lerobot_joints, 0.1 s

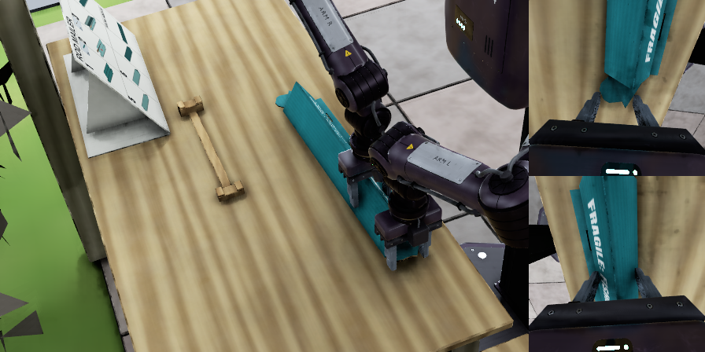R joints 95 13 -125 115 -57 -8 97, 321 -41 31, -1 0 -100, 100 0 -1, 61. L joints 83 38 -113 119 -69 -18 80, 333 133 34, 0 1 -100, -100 -1 0, 56. Torso joints 755. Base. Camera 828 997 1246, -19 -69 -70, -92 37 -11
{"right_j1.pos": 95.4, "right_j2.pos": 13.1, "right_j3.pos": -125.1, "right_j4.pos": 114.8, "right_j5.pos": -56.5, "right_j6.pos": -8.4, "right_j7.pos": 97.3, "right_grip.pos": 55, "left_j1.pos": 83.4, "left_j2.pos": 38.2, "left_j3.pos": -112.8, "left_j4.pos": 119.4, "left_j5.pos": -69.4, "left_j6.pos": -17.7, "left_j7.pos": 79.9, "left_grip.pos": 51, "t1.pos": 755.1, "forward.pos": 0.0, "left.pos": 0.0, "turn_left.pos": 0.0}

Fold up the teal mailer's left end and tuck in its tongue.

{"right_j1.pos": 94.2, "right_j2.pos": 12.5, "right_j3.pos": -126.0, "right_j4.pos": 113.5, "right_j5.pos": -55.6, "right_j6.pos": -9.2, "right_j7.pos": 96.6, "right_grip.pos": 50, "left_j1.pos": 83.7, "left_j2.pos": 37.7, "left_j3.pos": -111.9, "left_j4.pos": 119.8, "left_j5.pos": -69.6, "left_j6.pos": -16.8, "left_j7.pos": 80.6, "left_grip.pos": 62, "t1.pos": 753.9, "forward.pos": 0.0, "left.pos": -0.1, "turn_left.pos": 0.0}
